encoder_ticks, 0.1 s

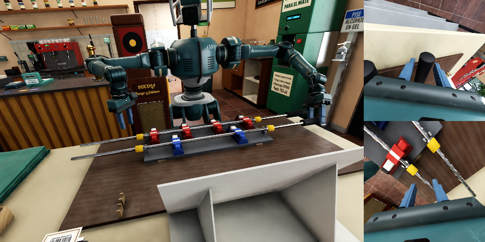R joints 103 84 -107 116 -91 86 -26, 368 -400 135, 1 -1 -100, 84 -54 1, 41. L joints 91 88 -116 93 -68 34 75, 458 475 50, 51 -27 -82, 85 0 53, 48. Torso joints 381. Base. Camera 1056 -256 438, -90 13 -43, 18 98 -7
3223,3008,836,3363,1015,3030,1747,41,3081,3047,730,3106,1277,2438,2900,48,381,0,0,2048

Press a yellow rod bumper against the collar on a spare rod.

3223,3009,836,3364,1015,3030,1747,41,3091,3070,743,3120,1264,2462,2906,48,381,0,0,2048
